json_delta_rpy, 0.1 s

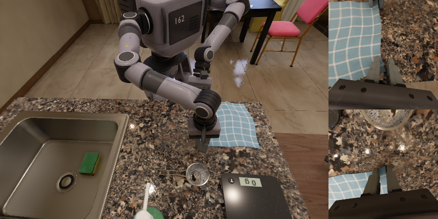R 581 -350 923, 3 2 -100, -66 -75 -4, 19. L 444 -227 929, 34 -48 -81, -84 -55 -2, 20. Camera 736 -616 1452, -53 39 -75, 64 76 -6

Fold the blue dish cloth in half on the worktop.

{"right": {"position": {"x": 0.6, "y": 0.9, "z": 0.5}, "rotation": {"roll": 0.0, "pitch": 0.2, "yaw": 0.0}, "grip": 0.14}, "left": {"position": {"x": 0.7, "y": 0.2, "z": 0.0}, "rotation": {"roll": 0.2, "pitch": 0.0, "yaw": 0.0}, "grip": 0.14}}
